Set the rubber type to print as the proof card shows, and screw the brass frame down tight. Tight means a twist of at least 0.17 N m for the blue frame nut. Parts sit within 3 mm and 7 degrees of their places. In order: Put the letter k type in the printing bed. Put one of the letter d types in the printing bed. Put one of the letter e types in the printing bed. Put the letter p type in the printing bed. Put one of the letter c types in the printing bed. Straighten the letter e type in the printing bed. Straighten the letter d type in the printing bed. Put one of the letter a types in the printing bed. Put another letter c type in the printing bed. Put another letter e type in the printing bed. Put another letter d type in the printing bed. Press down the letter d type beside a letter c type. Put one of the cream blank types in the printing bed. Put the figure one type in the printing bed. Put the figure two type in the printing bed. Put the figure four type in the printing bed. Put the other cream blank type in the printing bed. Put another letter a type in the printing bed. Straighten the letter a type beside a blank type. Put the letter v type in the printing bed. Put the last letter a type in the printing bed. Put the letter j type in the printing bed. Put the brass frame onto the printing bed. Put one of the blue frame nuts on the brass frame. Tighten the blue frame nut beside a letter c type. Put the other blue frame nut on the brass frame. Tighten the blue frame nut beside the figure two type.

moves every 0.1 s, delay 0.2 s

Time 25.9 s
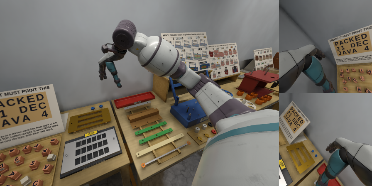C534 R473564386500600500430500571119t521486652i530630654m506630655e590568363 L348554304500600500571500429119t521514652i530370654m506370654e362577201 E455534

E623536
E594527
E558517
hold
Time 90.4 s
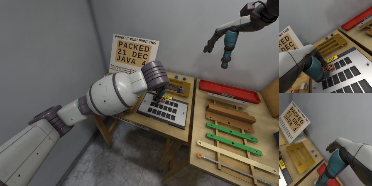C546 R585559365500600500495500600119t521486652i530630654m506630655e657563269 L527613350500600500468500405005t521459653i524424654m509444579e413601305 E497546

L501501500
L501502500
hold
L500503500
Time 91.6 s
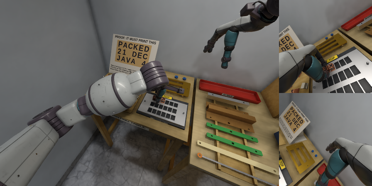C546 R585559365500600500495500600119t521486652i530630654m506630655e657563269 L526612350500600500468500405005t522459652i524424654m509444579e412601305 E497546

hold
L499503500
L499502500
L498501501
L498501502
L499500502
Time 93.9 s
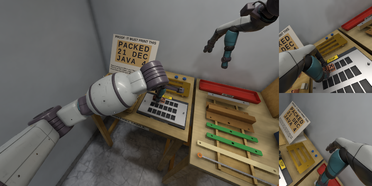C546 R585559365500600500495500600119t521486652i530630654m506630655e657563269 L526613351500600500468500405005t522460653i524425654m509444579e412601305 E497546

L503500500
L502499499
L500500500
L500501500
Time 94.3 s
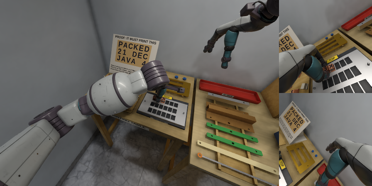C546 R585559365500600500495500600119t521486652i530630654m506630655e657563269 L527613351500600500468500405005t521460653i524425654m509444579e413601305 E497546

L500502500
L500503500
hold
L501502500
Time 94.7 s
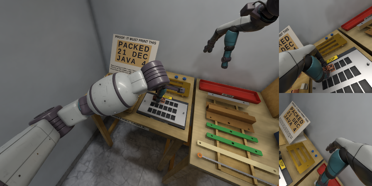C546 R585559365500600500495500600119t521486652i530630654m506630655e657563269 L527613350500600500468500405005t521460653i524425654m509444579e413601305 E497546

L502501499
L502501498
L501501498t503487497
L501499498
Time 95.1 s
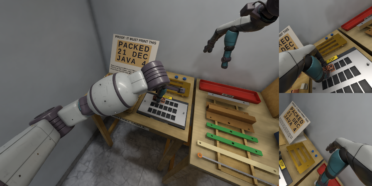C546 R585559365500600500495500600119t521486652i530630654m506630655e657563269 L527613350500600500468500405005t521460653i524425654m509444579e413601305 E497546

hold
L501501500
L500502500
L500503499
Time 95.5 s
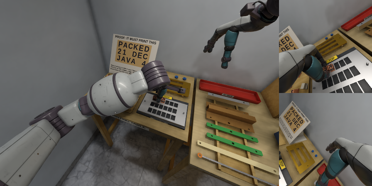C546 R585559365500600500495500600119t521486652i530630654m506630655e657563269 L527612350500600500468500405005t521459653i524424654m509444579e413601305 E497546

L501503499
hold
L501502498
L500501498
hold
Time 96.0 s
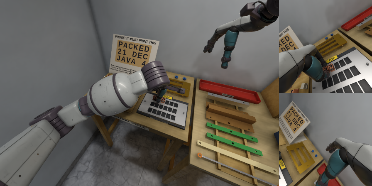C546 R585559365500600500495500600119t521486652i530630654m506630655e657563269 L527613350500600500468500405005t521459653i524424654m509444579e413601305 E497546

L500502500
hold
L500503500
L500503499
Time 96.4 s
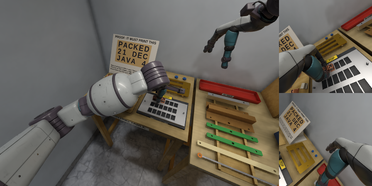C546 R585559365500600500495500600119t521486652i530630654m506630655e657563269 L527613350500600500468500405005t522459653i524424654m509444579e413601305 E497546

L499502498
L498501498
L500501500
L501502500
hold
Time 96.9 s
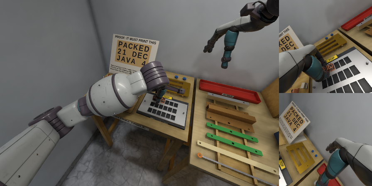C546 R585559365500600500495500600119t521486652i530630654m506630655e657563269 L527612350500600500468500405004t522458653i524424654m509444579e412601304 E497546

L500503500
L500504500
L500503499
L498502499
L497502499
L498501499
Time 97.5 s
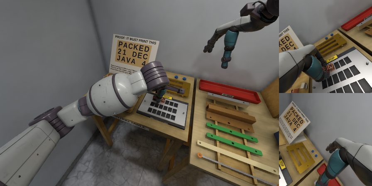C546 R585559365500600500495500600119t521486652i530630654m506630655e657563269 L527613350500600500468500405004t522459653i524424654m509444579e413602305 E497546

L498500500
hold
L499501500
L500502500
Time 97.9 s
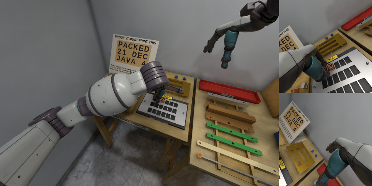C546 R585559365500600500495500600119t521486652i530630654m506630655e657563269 L526612350500600500468500405004t522458653i524424654m509444579e412602304 E497546

hold
L499503500
L498502500
L497501500
